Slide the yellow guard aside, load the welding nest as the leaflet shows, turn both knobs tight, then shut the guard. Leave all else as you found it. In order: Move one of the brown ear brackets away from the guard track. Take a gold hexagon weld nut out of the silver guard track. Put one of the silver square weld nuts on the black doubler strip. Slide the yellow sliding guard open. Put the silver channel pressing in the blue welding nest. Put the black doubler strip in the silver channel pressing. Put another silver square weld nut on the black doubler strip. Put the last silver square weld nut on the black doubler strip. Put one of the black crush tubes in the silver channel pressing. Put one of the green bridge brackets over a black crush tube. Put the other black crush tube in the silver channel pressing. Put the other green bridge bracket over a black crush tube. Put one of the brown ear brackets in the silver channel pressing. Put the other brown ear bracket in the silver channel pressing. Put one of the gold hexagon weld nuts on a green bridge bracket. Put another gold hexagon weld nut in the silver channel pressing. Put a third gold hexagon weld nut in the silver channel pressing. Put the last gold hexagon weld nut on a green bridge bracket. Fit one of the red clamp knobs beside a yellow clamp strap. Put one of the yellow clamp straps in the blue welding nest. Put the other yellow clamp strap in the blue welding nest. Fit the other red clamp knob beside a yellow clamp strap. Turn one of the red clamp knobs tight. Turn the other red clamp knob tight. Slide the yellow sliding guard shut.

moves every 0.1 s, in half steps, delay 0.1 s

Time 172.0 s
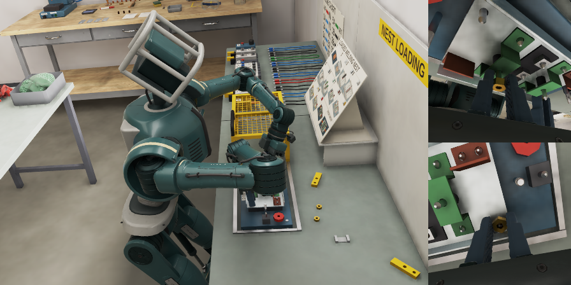C532 R509737522514599499491500400018e517658454 L521731557459587471537487408017e513674642

R500508498 L498506500
hold
hold
hold
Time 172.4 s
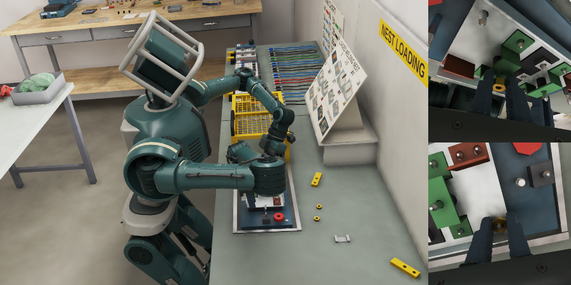C532 R509739522514599499491500400018e517659454 L521732557459587471537487408017e513675642

R500500498500500500515 L498504500500500500515
R500500498500500500509 L498504500500500500511
R500500500
hold
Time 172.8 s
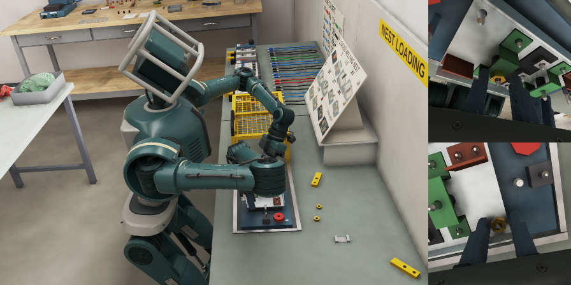C532 R509739522514599499491501400027e517659453 L521732557460587471537487408027e513675642

hold
hold
R500490500 L500486502
R500480500 L504468500502502500500
R500466498 L516458492502508494500
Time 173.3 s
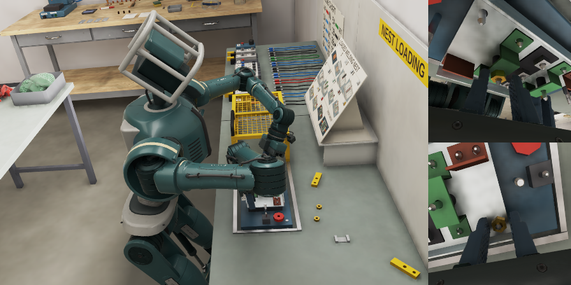C532 R509738522514599499491500400027e517659453 L521731557459587471537487408028e513674642

R500460496 L528462485504514490500
R506458492500498500500 L538476475508520486500
R512462488500494500505 L545492469510526484500
R518466482500492502500 L549502465510530482500
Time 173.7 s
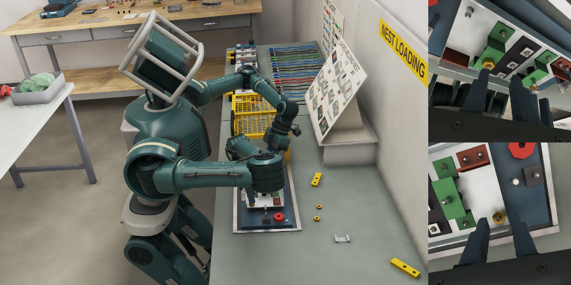C532 R509731521514599499491500400027e516654451 L526724555462590478528488405028e518671636

R522472478500490502500 L549504465508530480505e537482439
R520478478500490500500 L549502465508528480500
R514484484 L549500465510528480500
R506490492500496500500 L547502463510528480497
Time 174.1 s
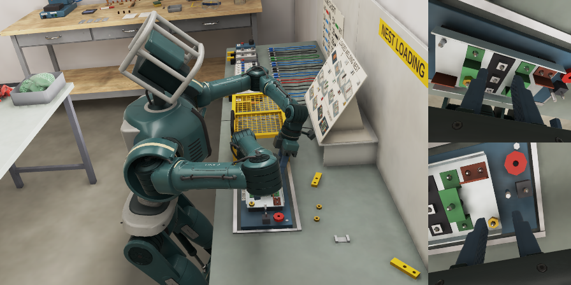C532 R513725518513599500497501400032e513651445 L535724548470595490509492401032e527668623

L547504461508528480500
R500500500500500500503 L545510461502530480500
L545518461496530480500
R500500500500500500497 L541526461494530480500
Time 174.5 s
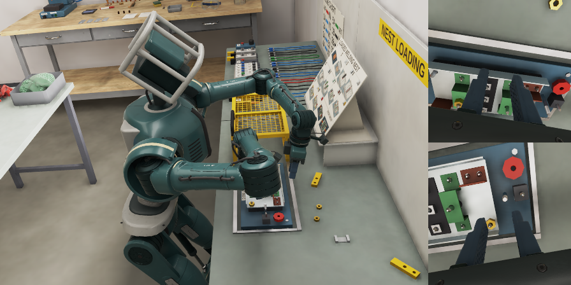C532 R514723516514599501500501400034e512650443 L546725539484599501485499401030e531666610

L539530459492528480500
L537530457492528480500
L539530459492530480500
L539530459492528482500e505508468
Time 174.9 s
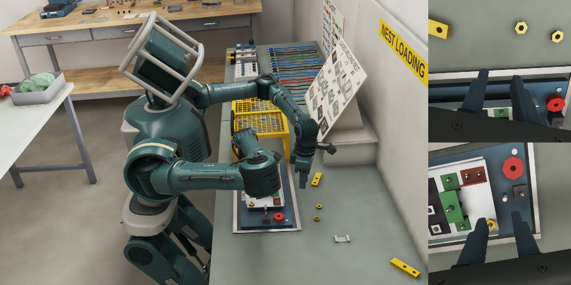C532 R514723516514599501500501400031e512650443 L555731531498600499464498407030e533668603

L539532459494526484500
L535534467496516488500
L524536480
L514524492
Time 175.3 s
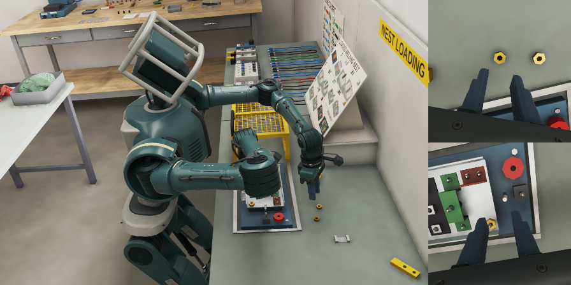C532 R514723516514599501500501400031e512650443 L562736524508600495449500414030e534671596

hold
hold
hold
hold
L500506500
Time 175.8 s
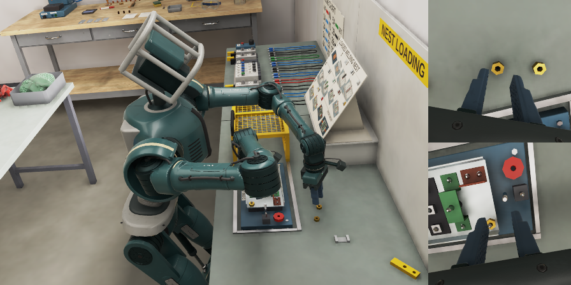C532 R514723516514599501500501400031e512650443 L564740522509599494448500415030e534673595

L500512500500500500503
L502520500500498500500
L504526500500498500496
L504528502500498500500
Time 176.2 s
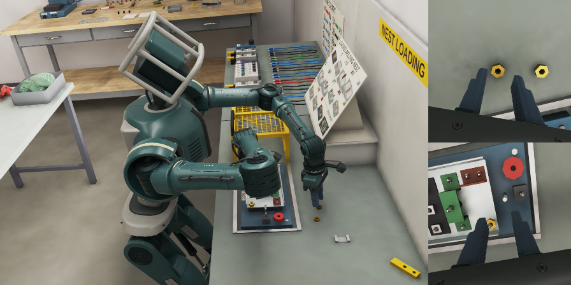C532 R514723516514599501500501400031e512650443 L564743522509599494448500414033e534674594

L504526502500498500500
L504522500
L502516498500498500500
hold
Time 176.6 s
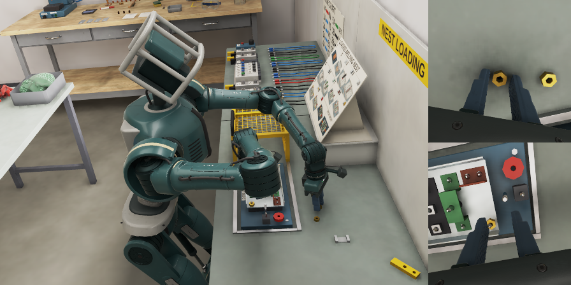C532 R514723516514599501500501400031e512650443 L565749522509599494450500414027e533677593

L500502500
hold
L500500500500500500473
hold
hold
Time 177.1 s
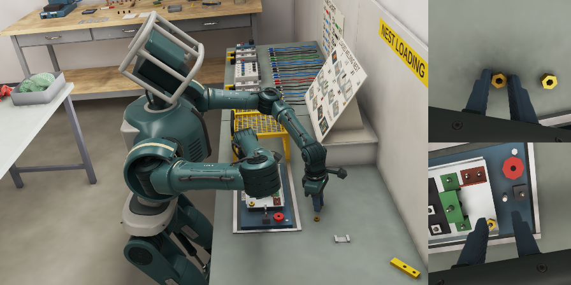C532 R514723516514599501500501400031e512650443 L565749522509599494450500413024e533678593

hold
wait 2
L500482502
L498462508
L492444518500496500500e501464528
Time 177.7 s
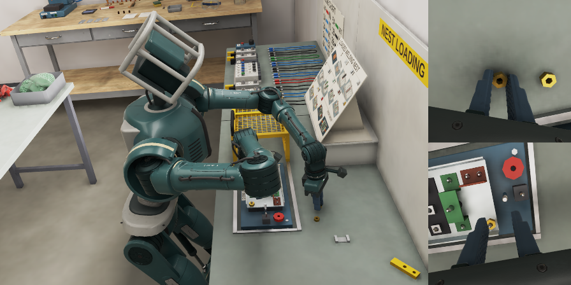C532 R514723516514599501500501400031e512650443 L565747522509599495450500413019e533677593

L483438532500492500500
L471444549500484500500
R502502500 L463456563500480502500
R518502496 L459462573500478502500
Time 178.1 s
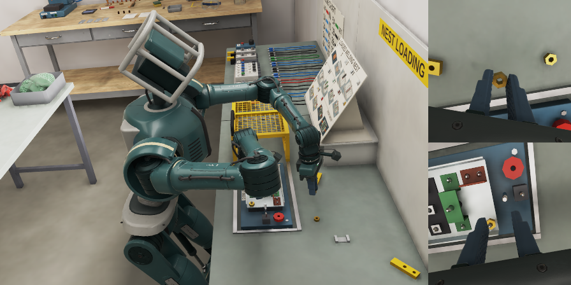C532 R514723516514599501500501400031e512650443 L561735530510599495457500410019e533670602

R536502493500498500500 L459464575500478502500
R556504485500494502500 L457468573500478502500e477476576
R570506479500492502500 L455472571502478502500
R580506476500492502500 L451482571502480500500
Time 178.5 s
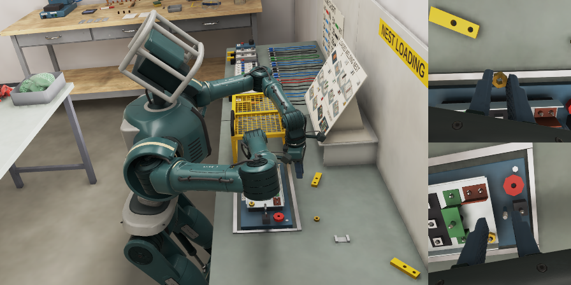C532 R521724515513599501501501400031e511651441 L553729544510599496470499405019e529666618

R582506476500492502500 L449494571500482500500
R582506478498492502500 L447500571500482502500
R578510479498492502500 L449502569500482502500
R574524485 L453512563502486502500
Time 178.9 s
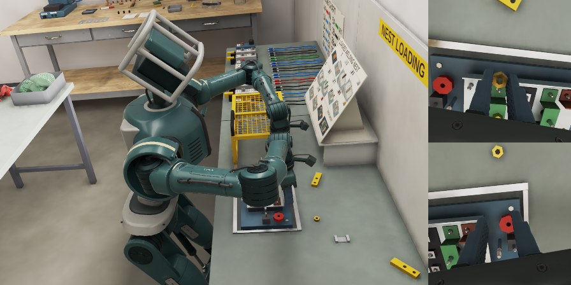C532 R540725509511599501508500400031e510654439 L541726560511599498485499401019e521664633

R570538491 L459526553502490500500
R566550495 L471538533500494500500
R562554497 L486540516
R546548497 L496526506
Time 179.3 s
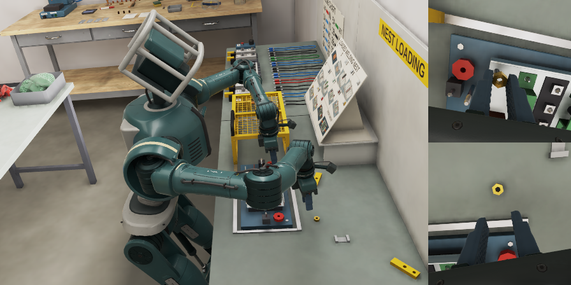C532 R553732508510599501509500400031e513659443 L534731569511599499491500400019e513667643

R530538499
R514522498
R504508500
hold
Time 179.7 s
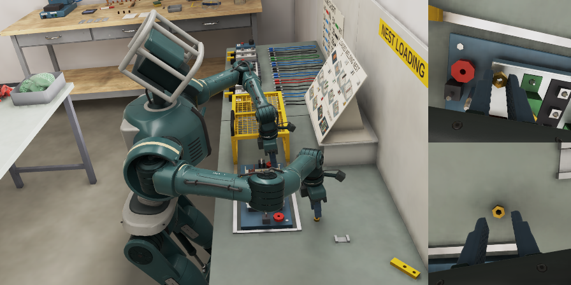C532 R560740507510599501509500400031e515665446 L533734570511599498492499400019e512668643

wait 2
R500502500 L498500500
R502506502500500500503 L498502500
R502510502 L498504500
R502512502500500500495e502500504 L498506502
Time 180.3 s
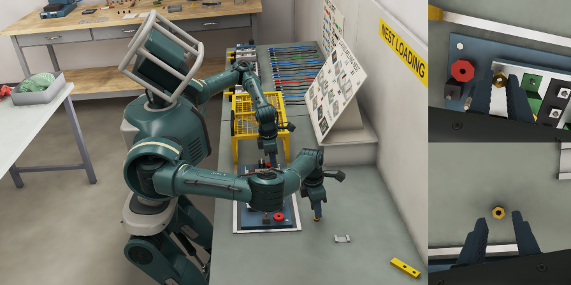C532 R560741507511599501509500400034e515665446 L533734570511599499492499400019e512668643

R502514500 L498506502
R502512502502500500495 L498506500
R502514502 L500506500
R502514500 L500508500
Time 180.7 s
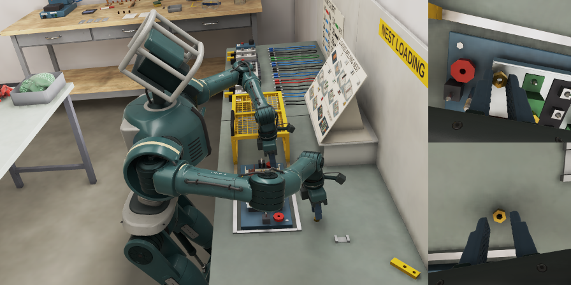C532 R560744508511599501509500400027e515666447 L533735570511599499492499400019e512669643

R500516500 L500508500
R502516500498502500500 L500510500e502498498
R502514500 L498512500
R502512500500500500503 L498510500
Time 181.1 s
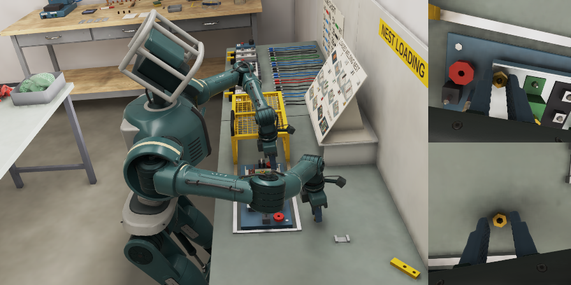C532 R561747508510599501509500400027e515667448 L533737570511599499492499400019e512669643

R502510500 L498510500
R502506500 L498508500
R500504502500500500496 L498506500
hold
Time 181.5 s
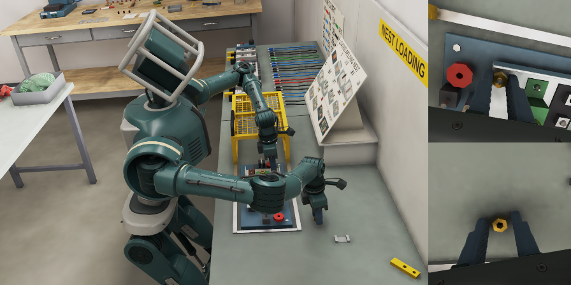C532 R561749508510599501509500400030e516669449 L533739570511599499492499400019e513670643

hold
hold
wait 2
R500500500500500500473 L498502500500500502514
L498502500500500502509
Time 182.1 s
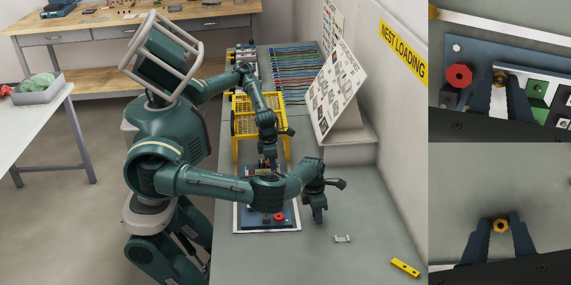C532 R561749508510599501509500400026e516669449 L533739570511599499492500400019e513670643

hold
R500500500
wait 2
R498480500 L500484502
R496460500 L500468502
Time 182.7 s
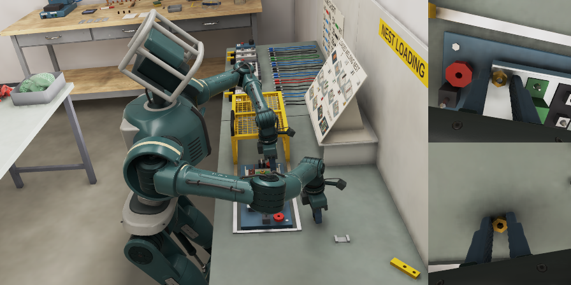C532 R561749508510599501509500400018e516669449 L533739570510599498492499400028e513670643

R486438506500502500500 L500460502502506504500
R474428513500506500500 L500468504506514508505
R459428527500508500500 L504480508508520514500
R447434539500512500500 L504490512508524516503
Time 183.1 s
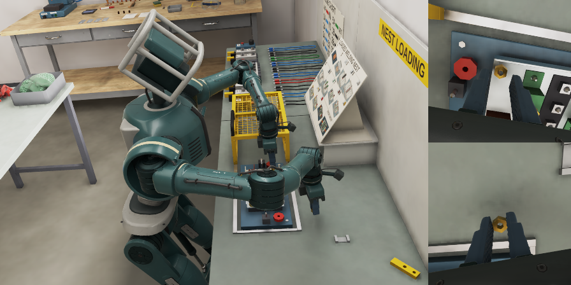C532 R559740509510599501508500400018e515663447 L533733570508600499489500401028e513667643

R439442543500514502500 L506496512510524518500
R437446543500512502500 L504498512510526518500
R435458543500510502500e502466520 L504498510510526518500
R431470547500508500500 L504496510510526516503e516492484
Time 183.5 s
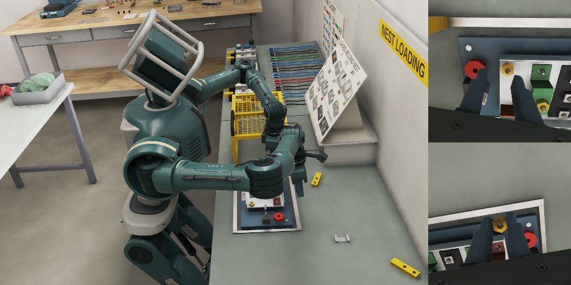C532 R546725517511599500498500400018e515655448 L533731573495600506470504405032e515666641

R427484551 L506496512510524516500
R425496551 L504496512510524518500
R427512549 L502502514510526518500
R433520543 L500502514510526518503
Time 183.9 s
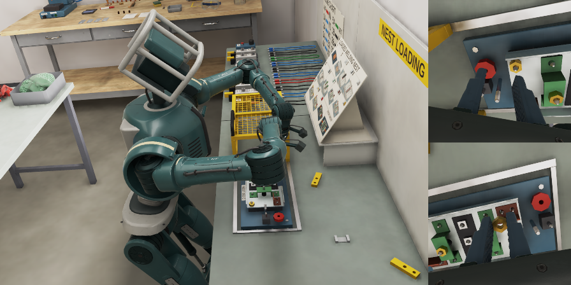C532 R531721527511599500495500400018e516650455 L534730575484598514452505412035e518665637

R453530531 L498504514510524518500
R474536515 L496506514510524516500
R490526506502500502500 L494508514508526516500
L494506512508526516500
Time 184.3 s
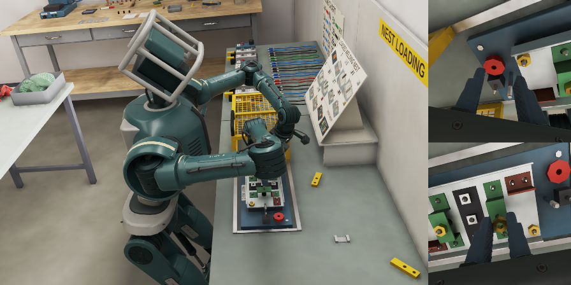C532 R521727534511599500495500400018e518653461 L534731578476594524437503423038e520666633

L496506512508520514500
L498506508506514510500
L500504504504508506500
hold
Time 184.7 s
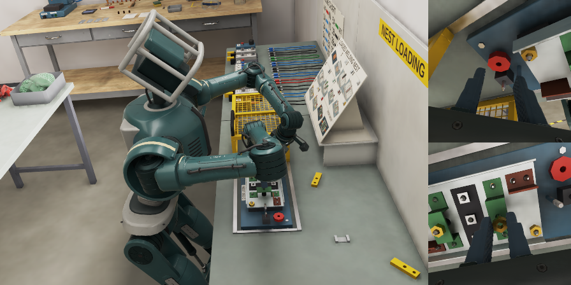C532 R521728534510599500495501400018e518653461 L533733580470590533426500433038e522667631

hold
hold
R500502502 L498502500500500500505
R500504504 L498506502
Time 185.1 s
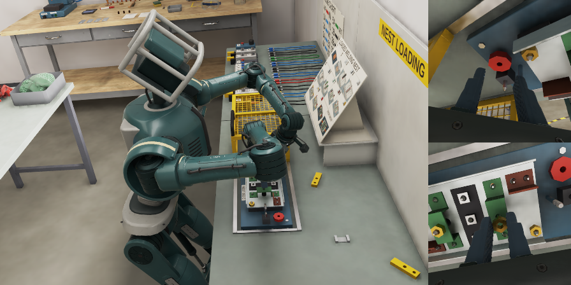C532 R521728534510599500495501400018e518653461 L533733580470589534425500434039e523667630

R500506504 L498510502500498500500
R500506504 L498512504
R500506502 L498514504500498500500
R500508500 L498514502500498500500
